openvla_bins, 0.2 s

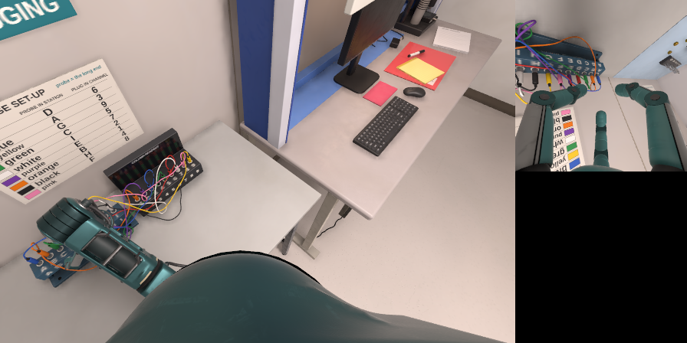R -467 189 605, -70 51 50, -47 21 -86, 50, tips 0 -33 152, 29 17 152, -29 17 153. Base. Camera 1708, 0 -56 -83

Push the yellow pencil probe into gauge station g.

128 128 128 128 128 128 88 128 128 128 128 128 128 128 128 128 90 128 128
